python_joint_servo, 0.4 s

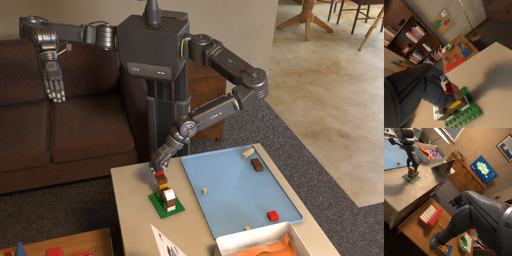R joints 115 75 -98 125 -84 64 -165, 440 -226 358, 0 0 -100, 79 61 0, 81, tips 13 -10 103, 18 89 104, 3 90 105, -11 90 102, -24 88 86. L joints 82 59 -106 111 68 -33 15, 489 166 122, 1 -3 -100, -69 73 -3, 13, tips 13 -24 103, 14 -62 106, 5 -37 55, -8 -34 49, -17 -32 45. Torso joints 770. Base. Camera 1500 554 1054, -80 -21 -57, -26 96 1
right.servo_j([2.015, 1.311, -1.702, 2.188, -1.464, 1.118, -2.878])
right.gripper.move(0.081)
right.move_thumb(0.013, -0.010, 0.103)
right.move_index(0.018, 0.089, 0.104)
right.move_middle(0.003, 0.090, 0.105)
right.move_ring(-0.011, 0.090, 0.102)
right.move_little(-0.024, 0.088, 0.086)
left.servo_j([1.422, 1.026, -1.841, 1.942, 1.186, -0.570, 0.260])
left.gripper.move(0.013)
left.move_thumb(0.013, -0.024, 0.103)
left.move_index(0.014, -0.062, 0.106)
left.move_middle(0.005, -0.037, 0.055)
left.move_ring(-0.008, -0.034, 0.049)
left.move_little(-0.017, -0.032, 0.045)
torso.move(0.770)
base.move(0.000, 0.000, 0.000)

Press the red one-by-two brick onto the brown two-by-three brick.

right.servo_j([2.015, 1.310, -1.703, 2.187, -1.464, 1.118, -2.879])
right.move_middle(0.003, 0.089, 0.105)
left.servo_j([1.422, 1.016, -1.841, 1.926, 1.197, -0.567, 0.249])
left.gripper.move(0.000)
left.move_thumb(0.014, -0.040, 0.098)
left.move_index(0.015, -0.044, 0.102)
left.move_little(-0.017, -0.032, 0.046)
